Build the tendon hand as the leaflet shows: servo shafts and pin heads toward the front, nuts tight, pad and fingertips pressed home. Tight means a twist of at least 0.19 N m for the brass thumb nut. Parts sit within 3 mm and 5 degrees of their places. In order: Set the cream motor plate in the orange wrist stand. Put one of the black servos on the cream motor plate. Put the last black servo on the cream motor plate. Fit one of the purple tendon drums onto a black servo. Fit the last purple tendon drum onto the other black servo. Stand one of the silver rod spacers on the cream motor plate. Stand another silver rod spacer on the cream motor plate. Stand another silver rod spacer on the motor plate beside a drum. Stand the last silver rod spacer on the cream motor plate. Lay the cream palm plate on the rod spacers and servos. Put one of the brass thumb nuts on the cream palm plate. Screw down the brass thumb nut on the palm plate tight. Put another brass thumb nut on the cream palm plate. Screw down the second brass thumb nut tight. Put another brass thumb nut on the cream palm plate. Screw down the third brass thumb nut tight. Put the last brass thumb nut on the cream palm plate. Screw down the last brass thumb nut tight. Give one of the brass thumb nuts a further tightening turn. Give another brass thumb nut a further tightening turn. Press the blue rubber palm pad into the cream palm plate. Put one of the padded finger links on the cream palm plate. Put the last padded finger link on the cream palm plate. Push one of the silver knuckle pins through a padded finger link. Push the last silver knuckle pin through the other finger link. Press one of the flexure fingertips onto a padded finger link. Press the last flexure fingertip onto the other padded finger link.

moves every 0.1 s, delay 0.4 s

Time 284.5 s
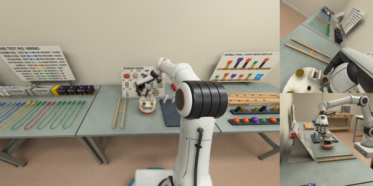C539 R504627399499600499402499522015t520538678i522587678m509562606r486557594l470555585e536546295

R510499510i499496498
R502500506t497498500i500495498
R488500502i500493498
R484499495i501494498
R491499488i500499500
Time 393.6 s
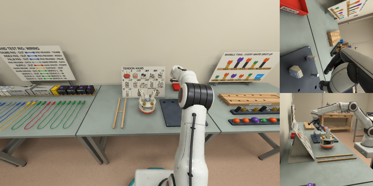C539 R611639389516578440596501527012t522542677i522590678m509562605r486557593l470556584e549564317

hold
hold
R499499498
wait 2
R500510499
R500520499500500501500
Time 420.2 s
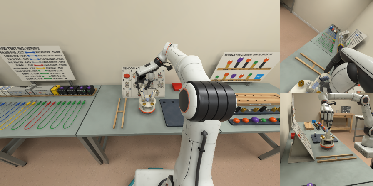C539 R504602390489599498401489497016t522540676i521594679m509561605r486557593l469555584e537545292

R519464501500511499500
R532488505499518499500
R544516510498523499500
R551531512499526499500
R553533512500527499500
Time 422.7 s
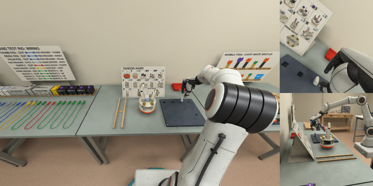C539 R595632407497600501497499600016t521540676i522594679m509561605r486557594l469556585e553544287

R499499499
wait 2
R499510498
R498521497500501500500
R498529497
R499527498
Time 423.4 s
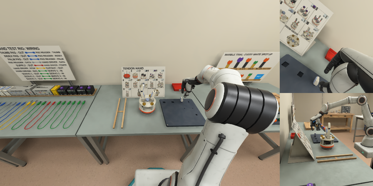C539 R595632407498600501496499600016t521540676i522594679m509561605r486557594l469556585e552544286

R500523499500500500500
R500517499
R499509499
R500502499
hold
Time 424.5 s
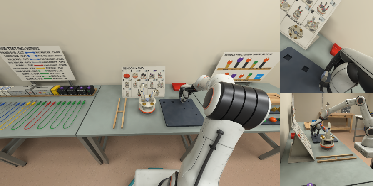C539 R594648406498600500497500600015t522541676i522593678m509561605r486557594l469556585e554546290

Rt500503500i500496500
Rt500504500i500496500
Ri500496500
Rt500502499i500498499
Rt500507497i501493497m500500497r500500497l501500497
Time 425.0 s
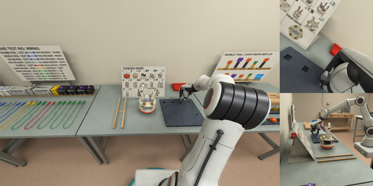C539 R594648406498600500497500600006t522546676i523585678m508561605r486557594l469556585e554546290

Rt501513496i502488496m501500495r500500496l501501496
Rt501514496i502487496r500500496
Rm500500495r500500496l501501496
Rm500500496r500500496
R499498499m500500496r500501496l501501497
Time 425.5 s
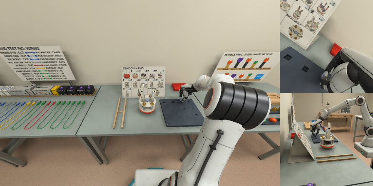C539 R594648406498600500497500600003t522548676i523583677m509562604r486557592l470556583e554546290

R499493499m500500496r500501496l500501497
R500488499m500500496r499501496l500501497
R500484499m500500496r499501496l500501497
R500484499m500500496r499501497l500501497
R500490499
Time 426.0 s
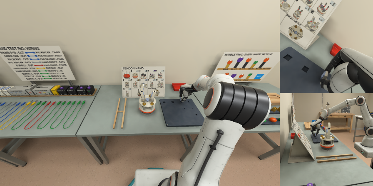C539 R594647406498600500497500600003t522548676i523582678m509562596r486558585l470558577e554546289

Rm500501497r500502498l500501498
hold
R500499499
R497497498
R486488495
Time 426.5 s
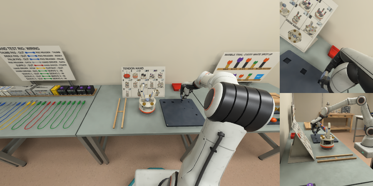C539 R594641406498600501497499600003t522548676i523582678m509562591r486559581l469559573e553545288

R473478491
R463470488
R458467487
R455468487500501500500
R455470487
R455470487
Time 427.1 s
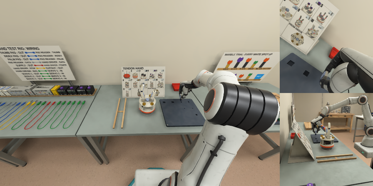C539 R586635404498600501497499600003t521548676i523582678m509563589r486560580l469560572e547541281

R457470487499500501500
R457470487
R456469487
R455468488500500501500
R456468488
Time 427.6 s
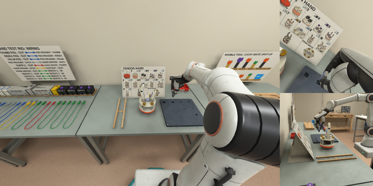C539 R562619398498600502499498600003t521548676i523582678m509563589r486560580l469560572e538537266

R458469489
R459472490499501501500
R466485492
R474496495
R487501497
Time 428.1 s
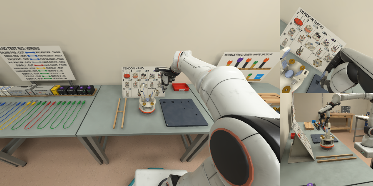C539 R541604392498600502500498600003t521548676i523582678m509563589r486560580l469560572e535536256

hold
hold
R501499500
hold
hold
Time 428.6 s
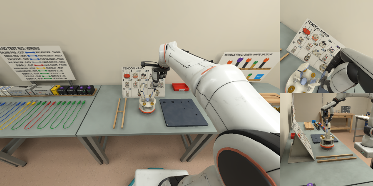C539 R525597389498600502501498600003t521548676i523582678m509563589r486560580l469560572e536536253

hold
Rt503513497m500501500r499501499
hold
hold
R501499500
hold
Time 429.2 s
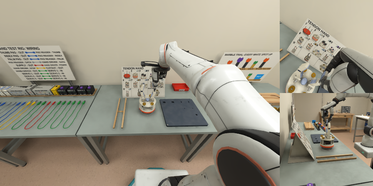C539 R525597389497600501500499600003t521548676i523582678m509563589r486560580l469560572e535536253

R501502499500499500500t502520493i503481493
R501506499500498500500t502522492i504478491
R502507499500497499500t502524492i504477491
R503503500
hold
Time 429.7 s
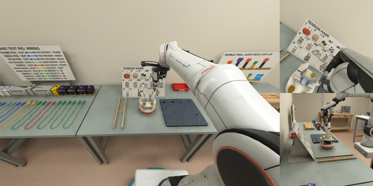C539 R525597389497600501500499600003t523549676i523582678m510564589r485561579l469560572e535536253

R500500500
R498500499
R498501498
R500501497
hold
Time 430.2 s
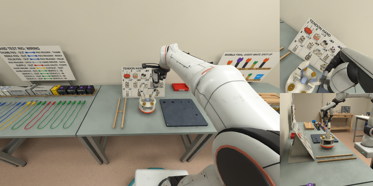C539 R526599389498600501497499600003t522549676i523582678m510564589r485561579l469560572e535536254

R502500498
R503501499
R502501500
R500502501
hold
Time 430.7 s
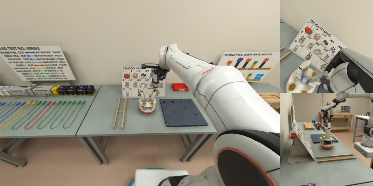C539 R525599389498600501497499600003t522549676i523582678m510564589r485561579l469560572e535536253

hold
hold
R501502499501500502500
R501503499501500503500
R501505499
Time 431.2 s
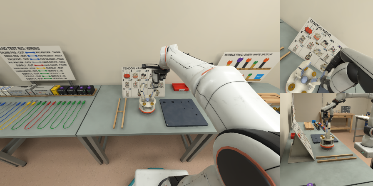C539 R526599389498600501497499600003t522549676i523582678m510564589r485561579l469560572e535536253

R500507499
R500510499
R500511500
R500511500
hold
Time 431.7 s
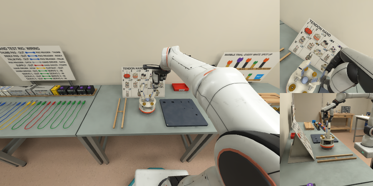C539 R526601389496600502497497600003t522549676i523582678m510564589r485561579l469560572e535537253

hold
R500504499
R500501499
R500498500
R501496500
R501496500
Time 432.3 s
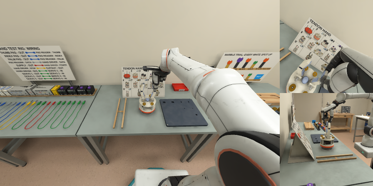C539 R526602389496600503497497600002t522549676i523582678m510564589r485561579l469560572e535537253

hold
hold
R500497499t501512496i501488496
Rt500500499i500499500
Rt500499500i500501500
